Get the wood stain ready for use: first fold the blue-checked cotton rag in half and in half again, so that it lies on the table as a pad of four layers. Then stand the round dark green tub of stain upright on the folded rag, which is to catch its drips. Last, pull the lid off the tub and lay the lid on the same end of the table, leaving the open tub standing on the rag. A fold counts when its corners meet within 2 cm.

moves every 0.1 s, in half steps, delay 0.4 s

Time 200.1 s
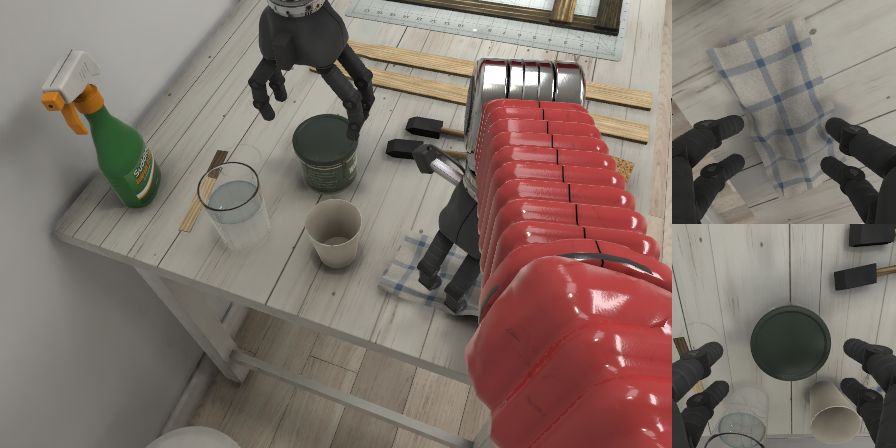C556 R486610366500600500593500462097t518443647i518556647m482557647r482443647e567549351 L529627318500600500579500561063t518540647i518460647m482459647r482539646e523541240

L503498499500538500500
L503498499500536500500
L502500501500536500500e502498501
L502500501500536500500i500499500r500501500
L502498501500538500500
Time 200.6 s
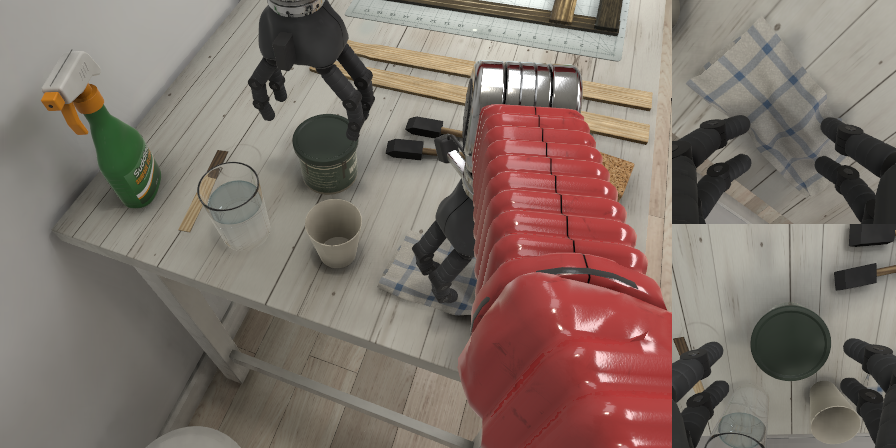C556 R486610366500600500593500462097t518443647i518556647m482557647r482443647e567549351 L529627318500600500595500530059t518538647i518463647m482462647r482537646e522544240

L503500499500536500500
L503500499500536500500
L502500501500538500500
L502500501500536500500
L503500499500536500500
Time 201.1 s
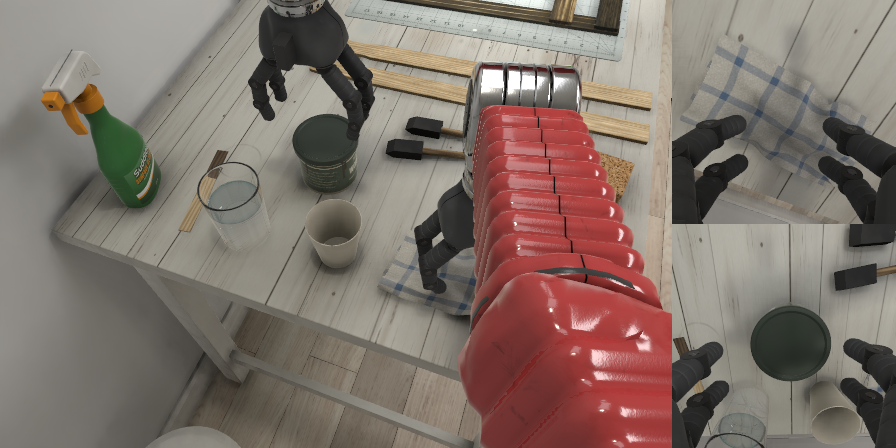C556 R486610367500600500593500462097t518443647i518556647m482557647r482443647e567549351 L530628318500600500600500496061t518539647i518461647m482461647r482539646e522544240

L503502499502532501500
L502514501502520501500
L502528501
L503530499
L501526498
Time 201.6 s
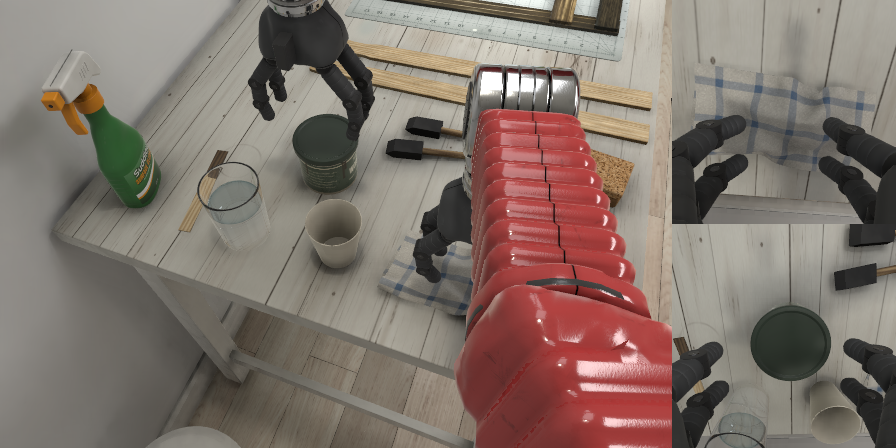C556 R486610367500600500593500462097t518443647i518556647m482557647r482443647e567549351 L530629318500600500593500462061t518539647i518461647m482461647r482539646e522546240

L501518498
L503512499
L503506499
hold
hold
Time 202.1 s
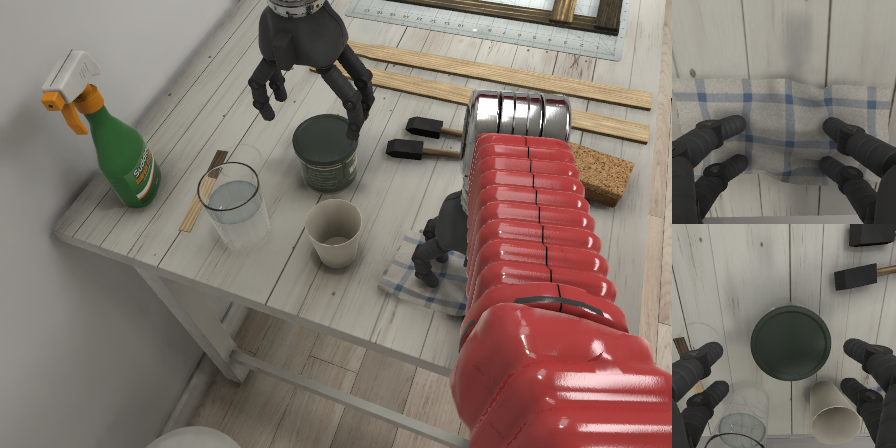C556 R486610366500600500593500462097t518443647i518556647m482557647r482443647e567549351 L530636318500600500591500457061t518539647i518461647m482461647r482539646e522551241

Lt500498500i500502500m500502500r500498500
Lt500494499i500508499m500508499r500492499
Lt500483496i500524495m500524495r500476495
Lt500473492i500538488m500537488r500463488
Lt500477494i500531490m500531490r500469490
Lt500488498i500514497m500514497r500486497
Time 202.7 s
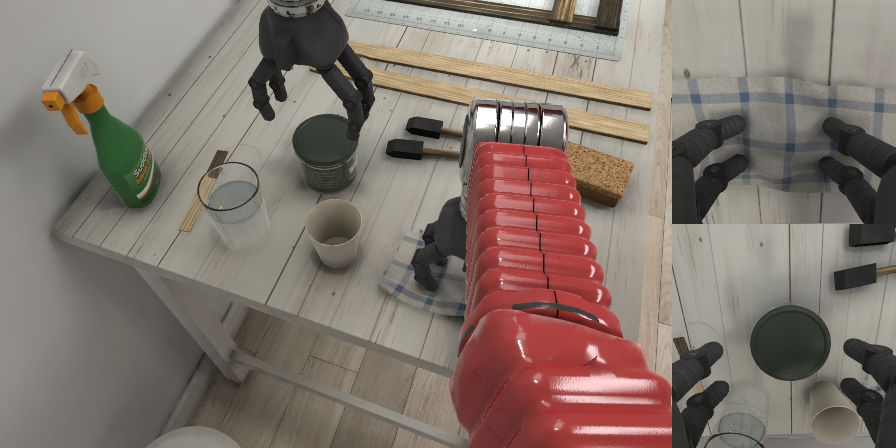C556 R486610366500600500593500462097t518443647i518556647m482557647r482443647e567549351 L530637319500600501591500457058t518537647i518463646m482463646r482537646e522551241

Lt500498502i500500503m500502502r500498502
Lt500503503i500494504m500497503r500503503
L500496500t500511504i500484506m500487505r500513505
Lt500517504i500478506m500480505r500520505
Lt500516503i500481504m500482504r500518504
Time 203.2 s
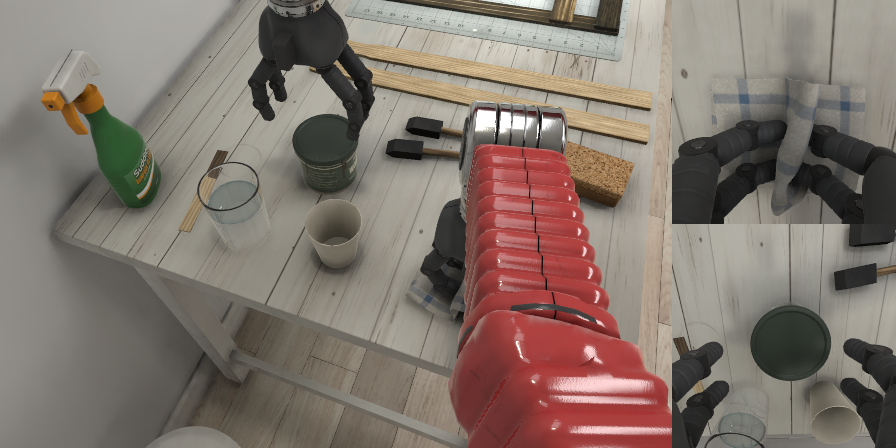C556 R486610366500600500593500462097t518443647i518556647m482557647r482443647e567549351 L530637318500600501591500458002t518512642i518494640m482491641r482509641e522552241

Lt500513502
Lt500508501i500493501m500493501r500507501
Li500495501m500495501r500505501
Lt500501500i500500501m500500501r500500501
Lt500495500i500503500m500502500r500498500
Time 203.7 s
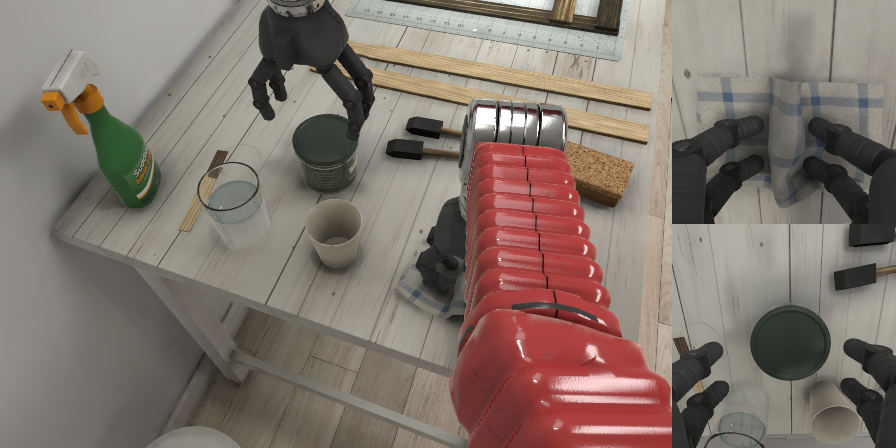C556 R486610366500600500593500462097t518443647i518556647m482557647r482443647e567549351 L530637319500600501591500458041t518530646i518472646m482473646r482527646e522551241

Lm500503500
Lt500495500r500498500
Lt500489497i500518495m500518495r500482495
Lt500478492i500533487m500533487r500467488
Lt500471488i500541480m500541480r500459480
Lt500480492i500527487m500527487r500473487
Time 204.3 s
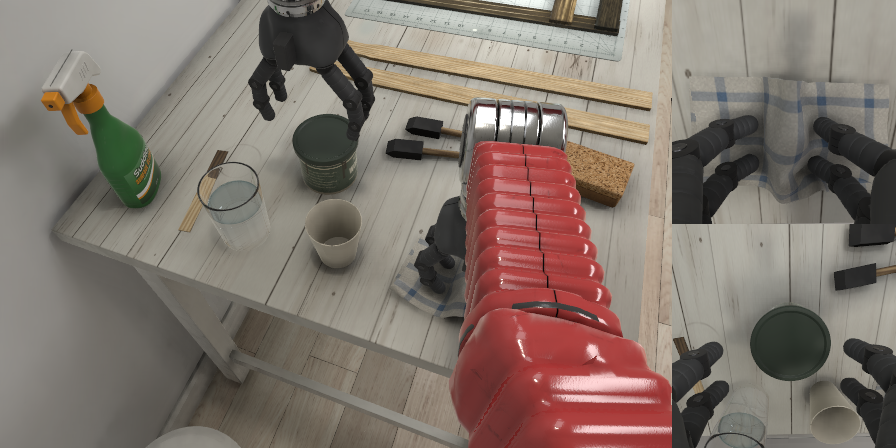C556 R486610366500600500593500462097t518443647i518556647m482557647r482443647e567549351 L530637319500600501591500458041t518529647i518472647m482472647r482528646e522551241

Lt500489497i500514495m500518493r500482493
Lt500493499i500507499m500511497r500488497
Lt500507504i500491506m500493505r500506504
Lt500501501i500499502m500501501r500498501
Lt500494498i500507498m500510497r500490497
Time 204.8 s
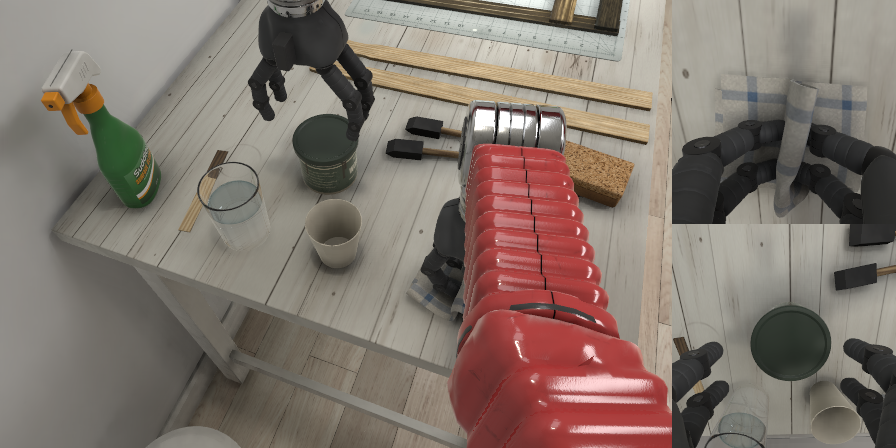C556 R486610366500600500593500462097t518443647i518556647m482557647r482443647e567549351 L530637318500600501591500458000t518512643i518496640m482492642r482509642e522552241

Lt500486494i500519490m500520490r500480490
Lt500483493i500522488m500524487r500476487
Lt500475486i500534476m500536475r500464475
Lt500473484i500535474m500538473r500462473
Li500536473
Lm500538473r500462473
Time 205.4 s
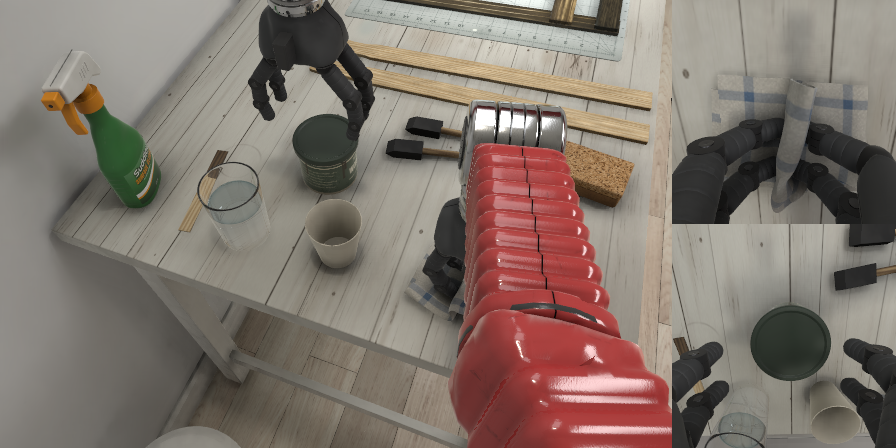C556 R486610367500600500593500462097t518443647i518556647m482557647r482443647e567549351 L530637319500600501591500458000t518511644i518495643m482492644r482508644e522552241

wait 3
L500476500502500508500
L499454502508500517500
L496438502513500525500
L493434503514500530500
L487442506514500530500
L483456508514500530500e513448499
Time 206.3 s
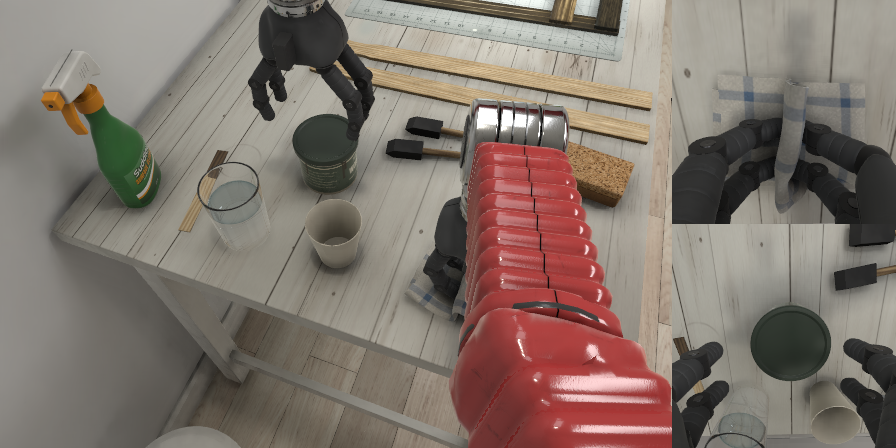C556 R486610367500600500593500462097t518443647i518556647m482557647r482443647e567549351 L529634319496600502590504458000t519510644i518495643m482492644r482508644e522547240

L479468511515500533500
L476476511516500534500m500539472
L474482512516500534500
L473484513516500531500
L474484515514500530500
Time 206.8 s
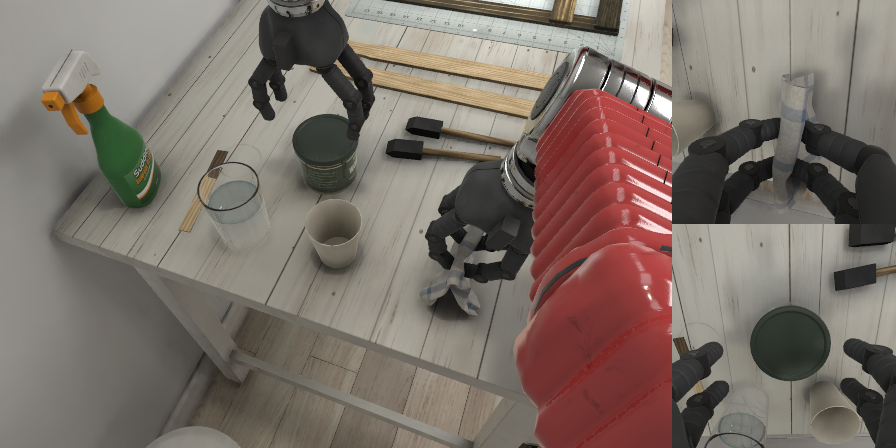C556 R486610366500600500593500462097t518443647i518556647m482557647r482443647e567549350 L525620321469594515585534460000t519510644i518495643m482492644r482508643e525532239

L479486511513500527500
L489490507510500518500
L496496502503500507500t500474484i500537472
L500496500
hold
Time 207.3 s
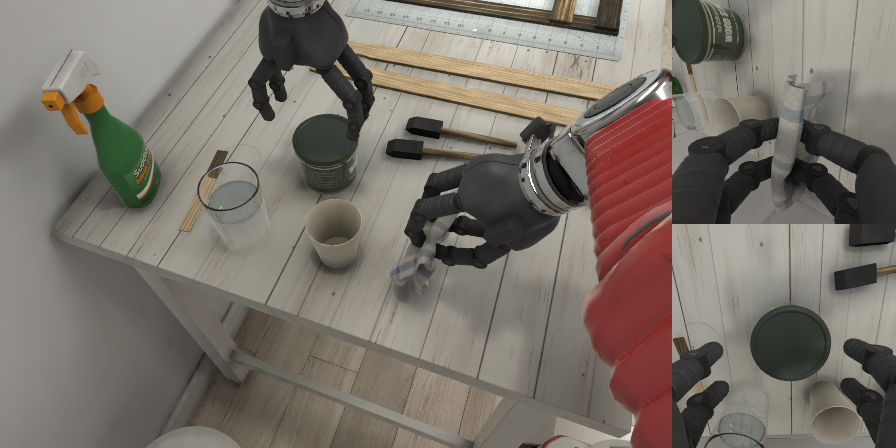C556 R486610366500600500593500462097t518443647i518556647m482557647r482443647e567549350 L517616325443578526571562467000t519510644i518495643m482491644r482507643e528528242

hold
hold
hold
hold
hold
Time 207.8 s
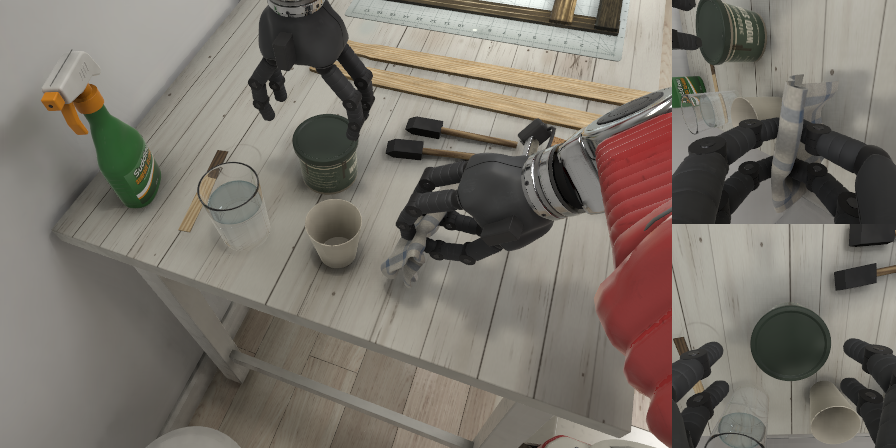C556 R486610366500600500593500462097t518443647i518556647m482557647r482443647e567549350 L516615325440574528567567468000t519510644i518495643m482491644r482507643e528528242

L508520495504500509500
L517540492507500516500
L536544485508500514500
L546534479506500509500m500540471e503532518
L554530475502500504500e495542511
L558526475500500500500e497534512
L554524478498500496500
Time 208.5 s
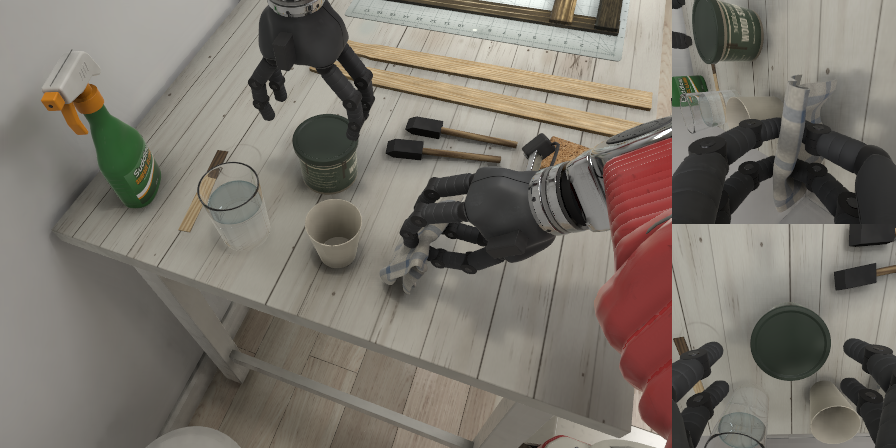C556 R486610367500600500593500462097t518443647i518556647m482557647r482443647e567549350 L518621324435569531562572470000t519510644i518495643m482491644r482507643e529532246

L552526478496500495500
L547526478496500495500
L540522482498500496500
L524512489
hold
